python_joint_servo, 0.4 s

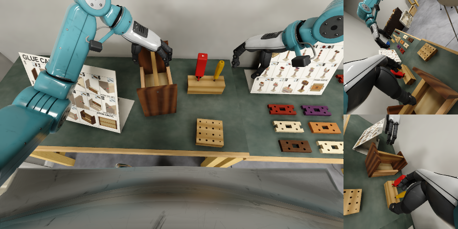R joints 78 67 -78 114 81 -54 5, 454 -239 1118, -1 0 -100, 73 69 -1, 53, tips 15 13 124, 21 81 125, 4 81 125. L joints 51 16 -31 94 65 -95 -48, 485 68 1121, 19 -1 -98, 4 100 0, 88, tips 15 5 124, 21 -99 125, 4 -98 125. Torso joints 442. Base. Head 0 62. Camera 95 0 1480, 47 0 -88, 0 -100 0
right.servo_j([1.365, 1.161, -1.367, 1.995, 1.421, -0.949, 0.083])
right.gripper.move(0.053)
right.move_thumb(0.015, 0.013, 0.124)
right.move_index(0.021, 0.081, 0.125)
right.move_middle(0.004, 0.081, 0.125)
left.servo_j([0.889, 0.273, -0.535, 1.643, 1.129, -1.650, -0.844])
left.gripper.move(0.088)
left.move_thumb(0.015, 0.005, 0.124)
left.move_index(0.021, -0.099, 0.125)
left.move_middle(0.004, -0.098, 0.125)
torso.move(0.442)
base.move(0.000, 0.000, 0.000)
head.move(0.000, 1.084)

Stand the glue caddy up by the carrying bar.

right.move_thumb(0.015, 0.012, 0.124)
left.servo_j([0.890, 0.276, -0.532, 1.688, 1.139, -1.675, -0.803])
left.gripper.move(0.093)
left.move_thumb(0.015, 0.007, 0.124)
left.move_index(0.021, -0.101, 0.125)
left.move_middle(0.004, -0.100, 0.125)
